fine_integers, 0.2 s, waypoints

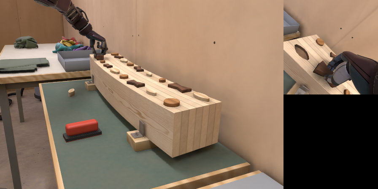R 592 -323 929, 2 -4 -100, 78 -62 4, 13, tips 12 26 104, 20 51 106, 5 51 105, -9 36 47, -18 35 42. Base. Camera -355 -1117 1126, 82 48 -31, 51 -86 1
59157,-32294,92930,27868,13518,98,1300,1247,2553,10402,1971,5129,10573,495,5099,10500,-888,3606,4713,-1831,3496,4231,0,0,0

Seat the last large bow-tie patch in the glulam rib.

59111,-32298,91773,27878,13591,47,0,1492,4554,9695,1866,4115,10232,429,4204,10092,-810,3556,4675,-1775,3424,4294,-2,2,0
